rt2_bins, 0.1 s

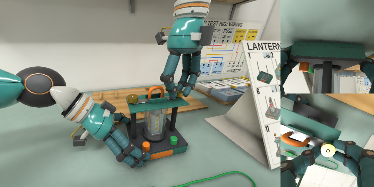R 413 -182 973, 0 0 -100, 39 -92 0, 20, tips 0 -19 145, 12 19 146, -12 17 146. L 417 -76 844, -3 -72 -70, 100 -4 0, 103, tips 0 61 146, 12 -59 147, -12 -59 147. Base. Head -16 24. Camera 197 -25 1078, 88 -25 -41, -27 -96 0

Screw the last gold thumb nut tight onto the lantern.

0 128 128 128 128 128 128 204 128 128 128 128 128 128 128 128 128 128 128 128 128 128 128 75 128 128 128 128 128 128 128 128 128 128 128 128 128 128
